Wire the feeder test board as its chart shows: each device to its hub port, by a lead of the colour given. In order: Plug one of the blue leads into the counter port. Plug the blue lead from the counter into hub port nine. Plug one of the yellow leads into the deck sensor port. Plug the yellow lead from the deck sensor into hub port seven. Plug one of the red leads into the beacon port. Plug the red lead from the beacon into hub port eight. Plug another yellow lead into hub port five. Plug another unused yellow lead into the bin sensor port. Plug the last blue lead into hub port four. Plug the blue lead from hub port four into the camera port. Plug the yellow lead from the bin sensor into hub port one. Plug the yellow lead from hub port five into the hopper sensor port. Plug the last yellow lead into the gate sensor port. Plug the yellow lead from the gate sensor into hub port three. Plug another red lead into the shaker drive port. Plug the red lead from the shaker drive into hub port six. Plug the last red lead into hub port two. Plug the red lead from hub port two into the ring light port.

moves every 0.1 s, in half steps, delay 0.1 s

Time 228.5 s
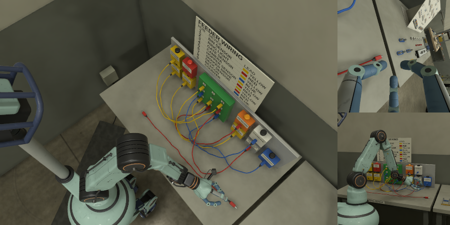C566 R545805272578550463485457411032t500476647i521512647m479512647e461692298

R516540479
R511520491
R504508498
hold
hold
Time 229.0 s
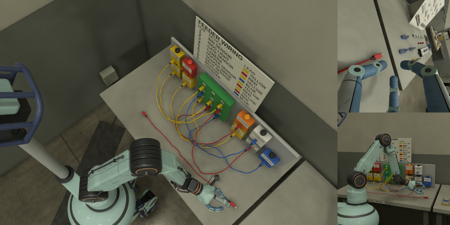C566 R548812267578550462484457411032t500476647i521512647m479512647e471699296

R502500501499502502500
R514502504499508502500
R531508508500514500500
R544522510500524500500
R547536509500532500500
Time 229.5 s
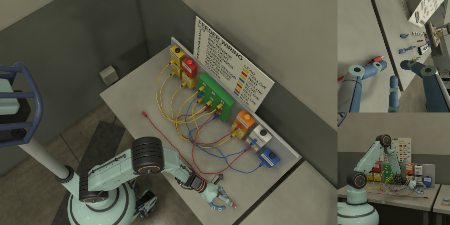C566 R552813268575550456478457413032t500476647i521512647m479512647e472700298

R539550509500534500500
R527558506500530500500
R514552504500518500500
R506542502t500504500i497498500m504498500
R502524501t500505498i492495497m508496497
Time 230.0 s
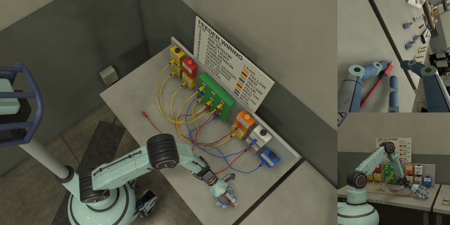C566 R560827269562550440458456421032t500476647i521512647m479512647e483716305

R500512500t500504500i495497500m504498500
R500506500t500504500i497498500m503498500
Rt500502501
R500504500t500503499i493496497m506496497
Rt500512494i482489490m517489490
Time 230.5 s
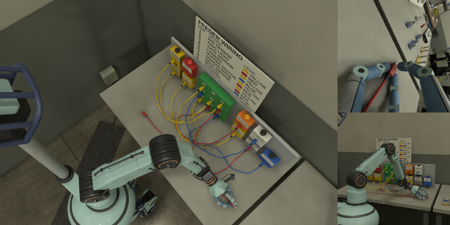C566 R560829270562550440458457420018t500483646i515508646m486509646e485719305

Rt500520489i473485481m526484481
Ri480489485m522484483
R500496500t500516491i486491490m519486486
R500492500t500517490i485490488m522484483
R498480499i486491490m521484485
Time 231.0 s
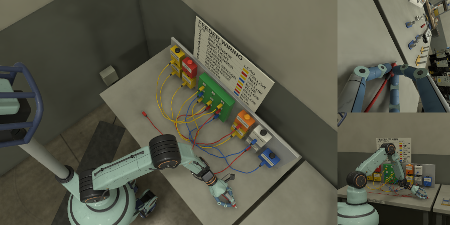C566 R560829270562550440458457420006t500486645i504503642m489509645e485719305

R497466501t500514492i490493492m517485487
R497458501
R498454499
R501460498
R500470500
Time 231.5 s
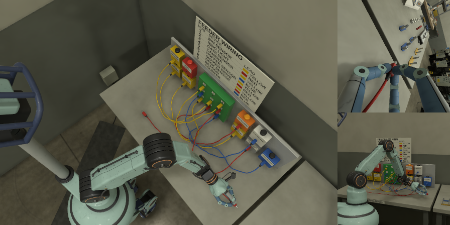C566 R559819270562550440458457420006t500486645i504503642m489508645e480712305

R500484500
R500494500
Ri491493493m517484487
hold
R499498502
R497486508
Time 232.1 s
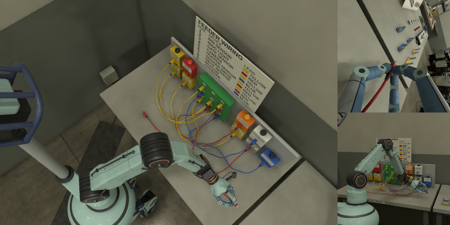C566 R559816270562550440458457420006t500485645i504502642m489508645e478709304

R493474517500498500500
R484464535497490501500m516483487
R479458551497480501500
R471456562494472501500
R468456570493466500500
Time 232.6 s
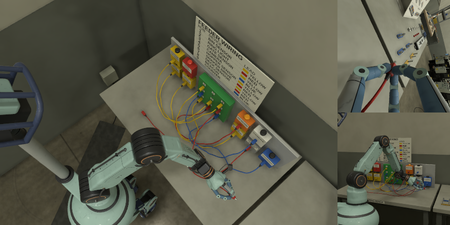C566 R556807279568549446467455417006t500485645i504502641m489507645e472702306

R469458576493464500500t499517491i490493493m518482486
R470460578493464500500t499519489i488492491m521481483
R470462581493464500500t499522486i485491488m523479479
R469462587493462500500t499523486i484490487m525479478
R468462589493462500500t499523486
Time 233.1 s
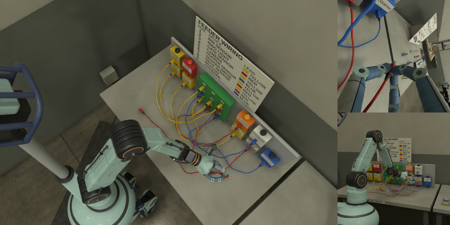C566 R548796301583546468495449414005t500485645i504502641m489507645e457692309

R465462592493462500500t499523486i485491488
R464466591494464498500
R464470591494464498500
R468472589495464497500t499523485i486491488m524478477
R468472592495462497500
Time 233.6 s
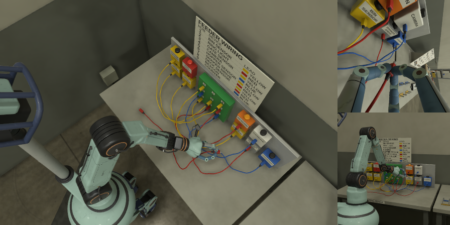C566 R538787326590544495523443421005t500486645i503502641m489507645e444685309

R470472593495462497500
R470476593493462496500
R469482594494462494500t499523486i487491490
R470486593496462495500
R474490593496462495500
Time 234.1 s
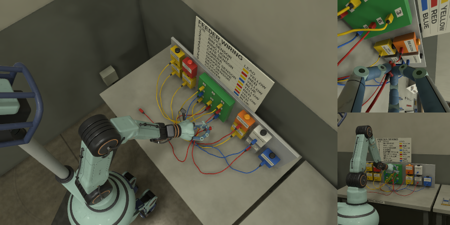C566 R529781352589540523545437436005t500486644i503502641m489507645e437682309

R481494593496462495500t499523485m525477476
R490500594496462495500
R499506593498466496500t499523485i488492490
R510514586499478497500
R519520573501490498500
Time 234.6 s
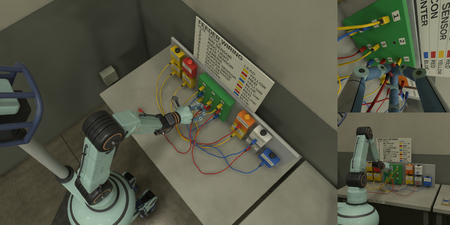C566 R526780377579538549560433455005t500486644i503501641m489507645e439684314

R523520552t499523486i489492491m525476476
R520514528
R512506510t499521488i492494494m522477479
Rt499516491i498498498m517480484
Rt499517490i498498499
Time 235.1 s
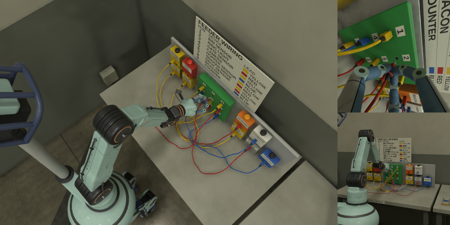C566 R530783387578537551560433456005t500485645i503501641m489507645e445689321

Rt499518489i498498499m517479484
R502502501t499518489i498498499
R510502507t499518489
R518502512500502500500t499518490
R514500512t499518490
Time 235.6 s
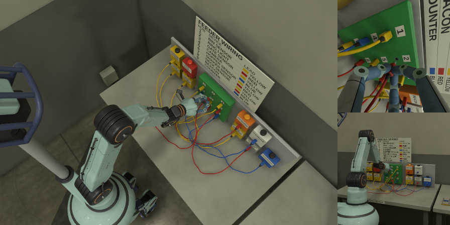C566 R532784388578537551560433456006t500485644i504502642m489507645e445690321

R509500508t499518490
R506500506t499518489
R507500507t499519489i499498499
R509500508t499519489
R511500509t498519489
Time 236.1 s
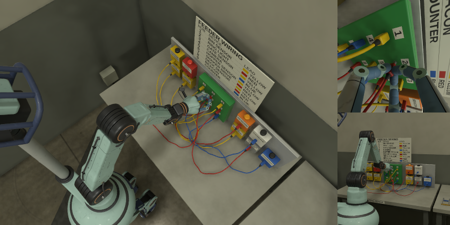C566 R534784390578537550560433456006t500485645i504502642m489507645e447691323

R512500510t498521487i496496497m520478480
R514500512t498523485i493495495m523477477
R514502512501500498500t498525483i491493493m525476474
R513502513t498522486m524476477
R512502510t498522486i491494494
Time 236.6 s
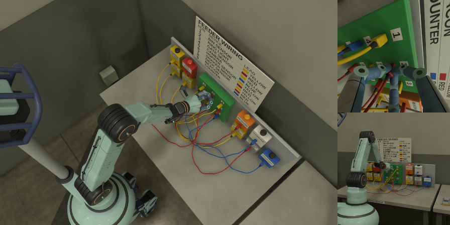C566 R536784392578537550560433456005t500486644i504502641m489507644e448693324

Rt498522486
R502502504t498522486
R497500501t498522486i492494495
R496500499t498523486m523476477
R495500497t498523486
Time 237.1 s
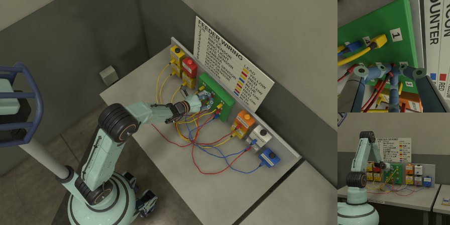C566 R536784392579536550559433456005t500486644i504501641m489507645e448693324

Rt498523485
Rt498523485m524475475
Rt498524485
Rt498523485i493495495m524475476
Rt499518489i495496496m522483482
Rt500506497i498499499m507492496
Rt500499500i501500500m499500500
Rt500497500i502501500m497500500
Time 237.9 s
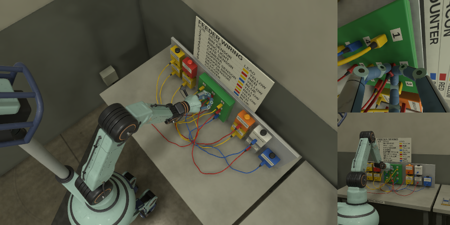C566 R536784392579536550559433455006t500485645i504502642m488508645e448692324

Rm498500499
hold
R498500499
R488494492t500502500
R477488485
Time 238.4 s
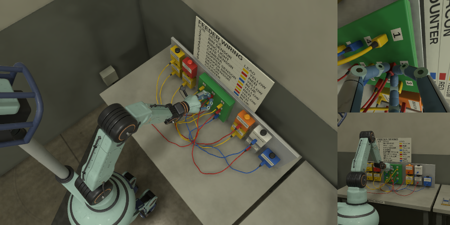C566 R535784391578536550560433456011t500482644i506503642m486509645e447692323

R461482476499492502500t500502500m501499500
R450484474501484503500t500500502i503503505m501499502
R446488476502474504500t500500502
R449496483501468506500t500502501i502502503m502499501
R449502486500464507500t500504501i500500501m504498501
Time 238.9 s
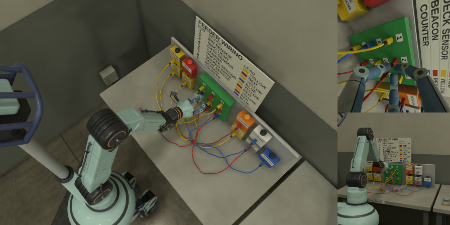C566 R523780386570538561567435464012t500484646i509505646m486508647e441686316

R449508490502464508500t500504500m504497500
R447512494502462508500t500502500m502499500
R445516497500462507500t500504498i494496497m506496497
R445520500500462507500t500501500i499499500m501499500
R444522501500462507500t500503499i496497498m505497498
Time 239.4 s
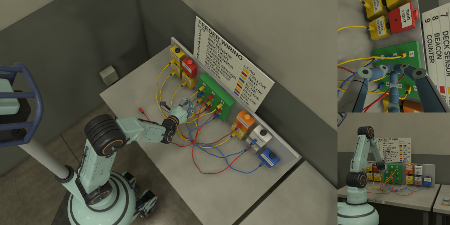C566 R506783384541541582579440491002t500490646i506503646m492504646e441684310

R445524504497464508500t500506497i492496495m509495495
R447524508497464508500t500500501i502502501m499501501
R448524509498462506500i503502501
R450526507498462506500
R450526507497462508500
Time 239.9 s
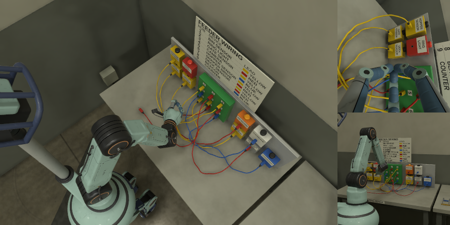C566 R492789386513544589581444516003t500490647i508504646m492505647e445685310

R450526507497462508500
R450526507497464505500
R448526509497464505500
R447526508496462507500
R448526509494462506500
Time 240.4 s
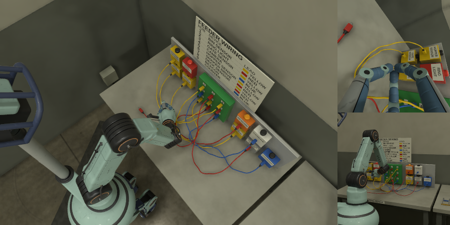C566 R477796388481547586574449544004t500490647i509505646m491505647e452690314

R451528508495464504500
R453526510495464504500
R455528511495464504500
R455528513495466504500
R453534517496474502500
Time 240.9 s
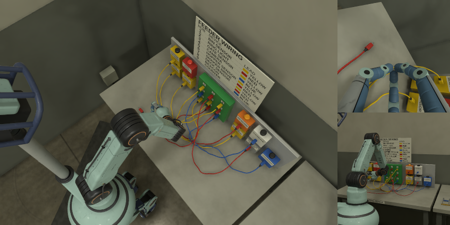C566 R463804390452549572557455569004t500490647i509505646m491505647e457696321

R455538521497484501500
R465534517
R480526513499498502500
R491514506
hold
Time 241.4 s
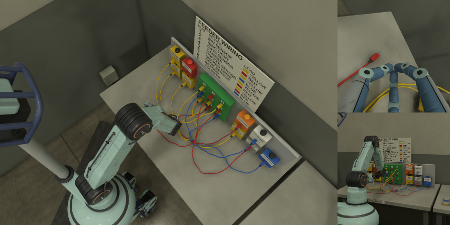C566 R454812394444550566550457575004t500490647i509505646m491505647e458702328

hold
hold
R488504499t500489500i510506500m490506500
R476510501t500486500i512507500m488507500
R463524502
R460538502500498500500
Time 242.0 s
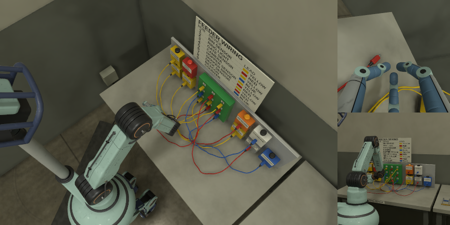C566 R451813394444550566550457575021t500481647i515509646m485509647e458703330

R470552502
R480558501
R490548501
R497536501t500504500i497498500m503498500
R500522500t500506498i493496498m507496497
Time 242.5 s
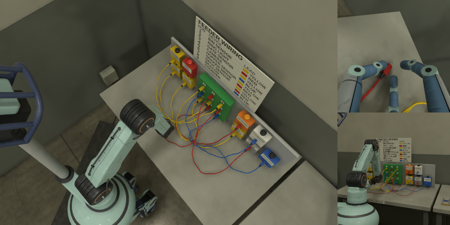C566 R444826395443550565549457576032t500476647i521512647m479512647e461711337

R500512500t500505500i496498500m505497500
R499506502t500504500i496498500m504498500
R499504502t500506498i492496497m508495497
R500504500t500514493i482490489m518489489
Rt500513494i485491491m516490491
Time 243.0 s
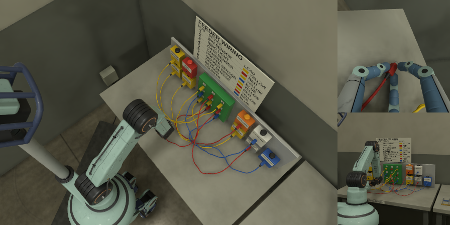C566 R444829395443550565549457576016t500484646i514508646m486509646e462714338

Rt500510496i493496497m510491494
Rt500513494i491495495m514487490
R500496500t500515492i489493493m517485487
R500490500
R500480500
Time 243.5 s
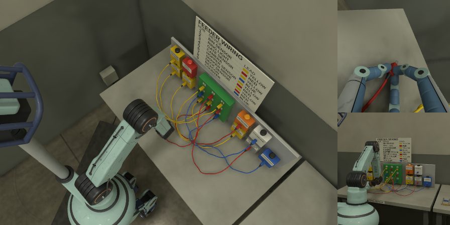C566 R444829395443550565549457576007t500486645i505503641m489509645e462714338

R502468501
R500458500
R500452500
R500458500m517484487
R500468500
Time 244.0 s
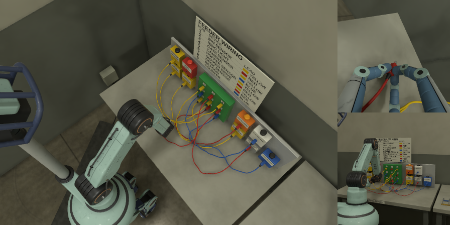C566 R444820395443550565549457576006t500486645i504503641m489509645e458707334

R500484500
hold
R500500500
Ri492494494m517483487
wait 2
R505484503
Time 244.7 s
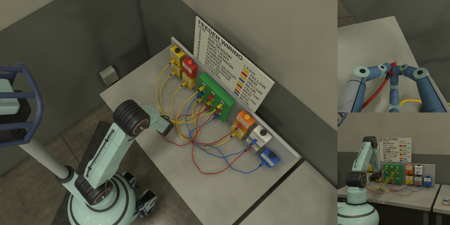C566 R444816395443550565549457576006t500486645i504502641m489508645e456704332

R511470505500504500500
R516464505502514501500t500516491m516482486
R516466505502526501500
R521464509502534501500
R524462511502536501500
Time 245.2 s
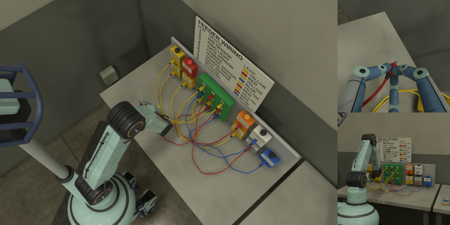C566 R448808396452549573559457568006t500486645i504502641m488508645e453698328

R526462515503538499500
R527462518503538499500
R528462516503538502500t499517490i491495494m518481485
R531464515503538502500t499516491i493496495m516482486
R534464518503538499500t499516491
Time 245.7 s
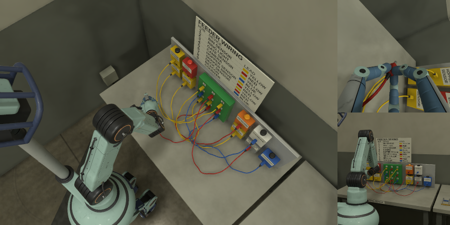C566 R456798401480547586579456542006t500486645i504502641m488507645e444690322

R533466519503538499500t499519489i491494493m519480483
R531466518503538499500t499521487i488493491m522479480
R534468518503540499500t499519489i491495494m519480483
R537472520503538499500t499521487i489493492m522479480
R541474522503538499500t499524485i487492489m525477477
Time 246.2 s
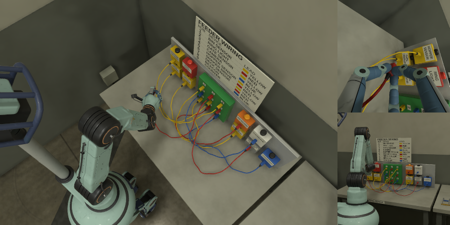C566 R468788406514545588589456508005t500486645i503502641m488507645e434684317

R541476525504538498500t499524485
R539480524504540498500t499524485
R537486524501540498500t499524484i488492490
R538490525501538498500
R540494526502538497500
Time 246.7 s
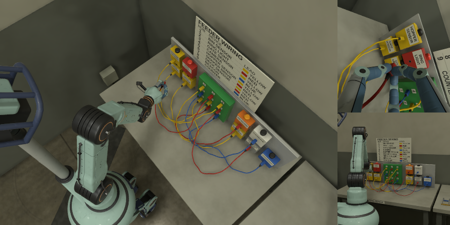C566 R478783412542543580587455478005t500486645i503502640m488507645e430683319

R542498528502540497500t499523485i488493491m525476476
R542504528501540498500
R542508530501536498500
R549514535501528498500
R552518537501518498500t499523485i489493492
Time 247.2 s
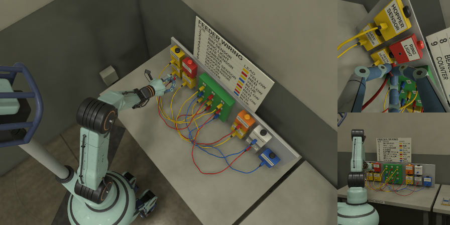C566 R490784419567541562574455450004t500486645i503502640m488507645e430688329

R546518533501510498500
R529512524
R513506513t499523485i490494492m525476475
Rt499518490i496498498m519478482
Rt499516491i499499500m516479485
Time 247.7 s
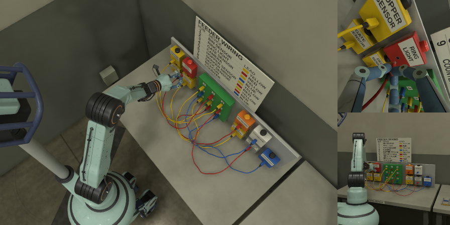C566 R499787425571540558570454446004t500486645i503502640m488507645e434695337

Rt499518490m517479484
R502500501t499518489i499499499
R510500507502500497500t499518489
R517502511504500493500t499518489
R515504510503500495500t498518489m518479483
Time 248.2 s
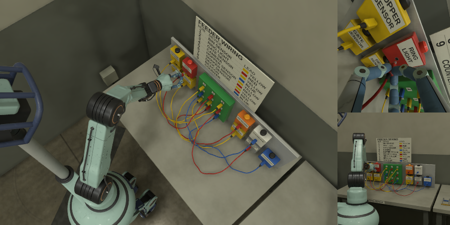C566 R500787426572538558570454445005t500486645i503502641m488507645e435696338

R510502507t498518489
R506500506t498518489
R506500506t498518489
R507500507t498518490i499499500
R507500504t498518490
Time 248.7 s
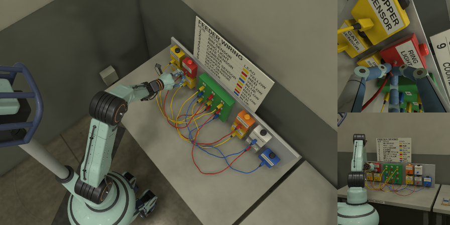C566 R502788428572537559569453444005t500486645i503502640m488507645e436698340

R505498503t498519489i498498499m520478482
Rt498522487i495497497m522477479
Rt498524484i492495494m525476475
Rt498525484i491495494m526475474
Rt498523485i492495494m525475475
R504500505t498522486m523476477
R507500507t498522486
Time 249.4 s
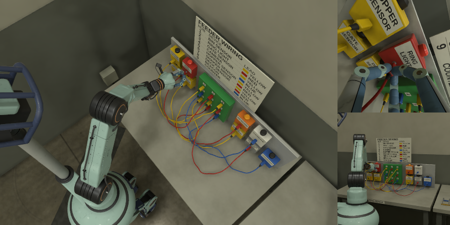C566 R503787429572537559569453444005t500486645i503502640m488507645e436698340

R511502509t498522486
R512502510t498522486i493496495
R514502512t498522486
R516502513t498522486i494496496m523476477
Rt498522486
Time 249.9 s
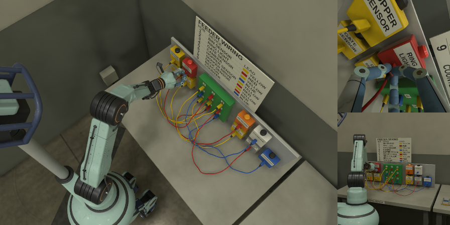C566 R504787430572537559569453444005t500486644i503502640m488507645e437699340

Rt500521487i484491486m527484478
R505500503
R500500500
R497500498
R497498498
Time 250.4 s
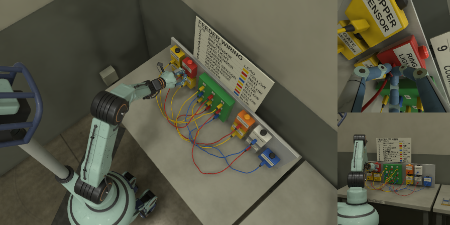C566 R504787430572537559569454444004t500486644i503502640m489508645e437699340

R497498498
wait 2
Rt500511495i491495494m514490491
Rt500499500i499500500m501500500
Rt500498500i502501500m498501500
Rt500498499
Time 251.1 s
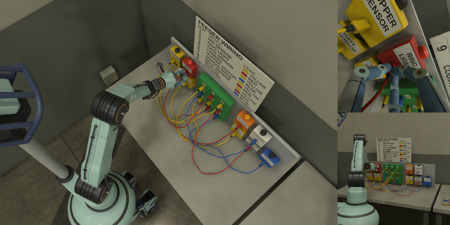C566 R504787430572537559569454444006t500485645i503502640m488509645e437699340

Ri502501500
hold
R494496494
R484490487
R472480477500496500500
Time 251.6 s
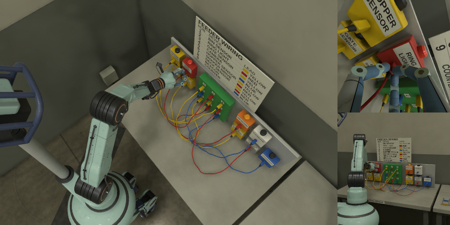C566 R503787429572537559569453444010t500483644i505503640m487510645e436698340

R458472465499490502500t500501501i502501501
R442470454497482505500t500496502i510506504m495502501
R428474445493474507500t500494502i513507505m494502501
R420482443490470508500t500494501i512506504m494502501
R419496449490468508500i507504503
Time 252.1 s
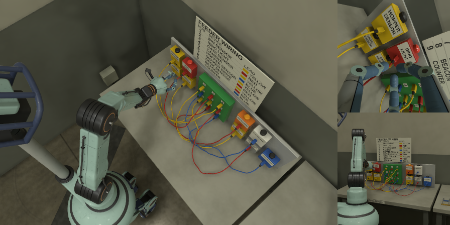C566 R488780418561541568578454457023t500479646i515508644m482511646e431688327

R427500459491468506500i504503502
R441496466491470506500
R456484473492476504500t500488500i512507500m489506500
R469470482495484504500t500483500i515508500m486508500
R479462491496490502500
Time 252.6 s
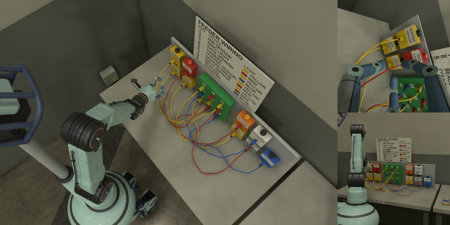C566 R471778408541549577588456481043t500470646i525515646m475515646e425679312

R492464497499494502500m493504500
R500478500
R502490501
hold
hold
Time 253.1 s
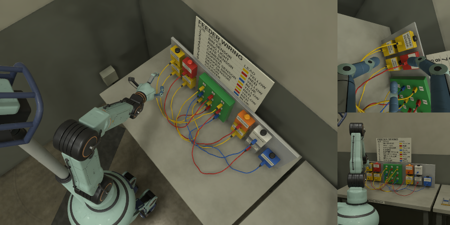C566 R469771408538550578589457485064t500460646i534520646m466520646e421677304

hold
hold
hold
hold
hold
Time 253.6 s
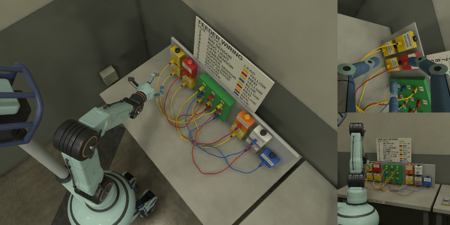C566 R469771408538550578589457485064t500460646i534520646m465520646e421677304

hold
hold
hold
hold
hold
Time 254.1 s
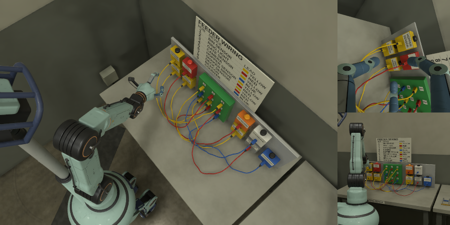C566 R469771408538550578589457485064t500460646i534520646m465520646e421677304

done
